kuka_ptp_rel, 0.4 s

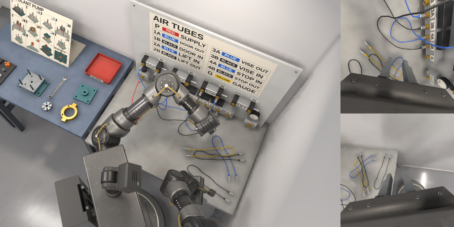R joints 149 7 -106 132 -70 23 55, 408 -118 280, 43 -21 -88, -43 -90 0, 28. L joints 125 15 -125 99 -73 18 96, 565 219 169, 15 23 -96, 92 32 22, 28. Torso joints 655. Base. Camera 110 -330 1692, 18 40 -90, 94 -32 5

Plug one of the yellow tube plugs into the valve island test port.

R: PTP_REL {A1 0.16, A2 -0.04, A3 0.04, A4 -0.29, A5 -0.06, A6 0.28, A7 -0.27}
L: PTP_REL {A1 -1.75, A2 -4.67, A3 -2.37, A4 -4.61, A5 -1.65, A6 9.94, A7 22.31}
SET_torso({t1 -1.6})
